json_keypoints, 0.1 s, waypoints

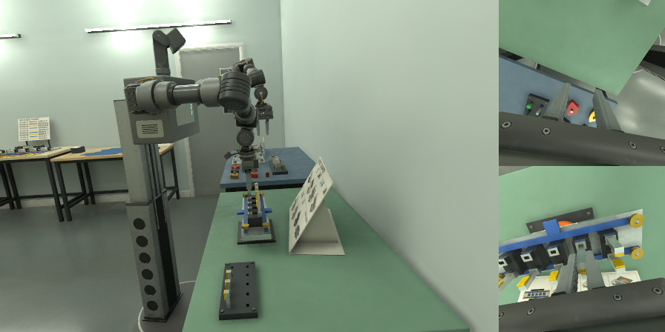R 430 -121 188, 0 0 -100, -18 98 0, 13. L 451 269 361, 0 0 -100, -93 -36 0, 36. Base. Camera 645 -1278 552, -17 96 -23, 98 16 -6
{"right": {"points": [429.8, -121.0, 307.8, 432.8, -137.2, 187.8, 426.9, -104.6, 187.8]}, "left": {"points": [451.3, 268.7, 481.4, 425.1, 258.9, 361.4, 477.5, 279.0, 361.5]}, "base": [0.0, 0.0, 0.000]}

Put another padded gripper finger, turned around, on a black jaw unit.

{"right": {"points": [427.9, -121.4, 305.8, 429.6, -131.1, 185.8, 426.1, -111.3, 185.8]}, "left": {"points": [451.6, 268.1, 481.2, 424.8, 258.5, 361.2, 478.3, 278.3, 361.2]}}
